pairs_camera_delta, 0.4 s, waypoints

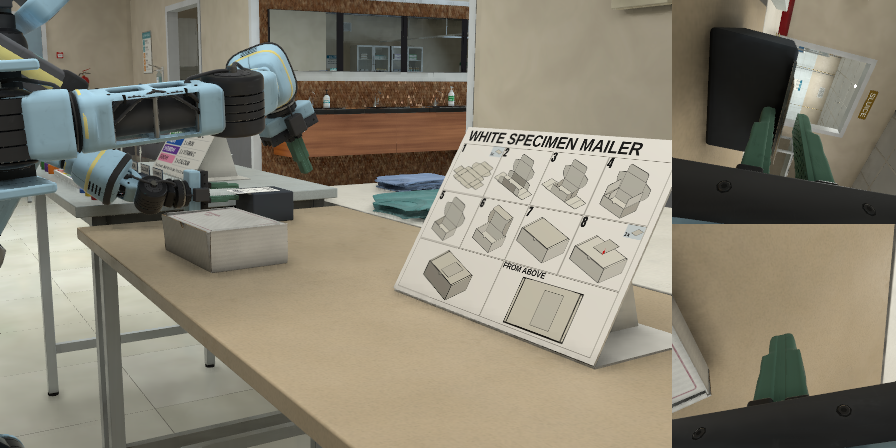R -62 -116 1557, 36 85 38, 76 -50 41, 0. L -257 -81 1930, 87 -6 48, 2 -99 -16, 18. Base. Camera 331, 0 -98 -17

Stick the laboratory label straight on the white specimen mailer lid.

R: position x=+0 y=+1 z=+0 rotation rx=+0.0 ry=+0.0 rz=+0.1 grip=+1 | L: position x=+0 y=+0 z=+0 grip=-3 | base forward=+0 left=+0 turn_left=+0.0
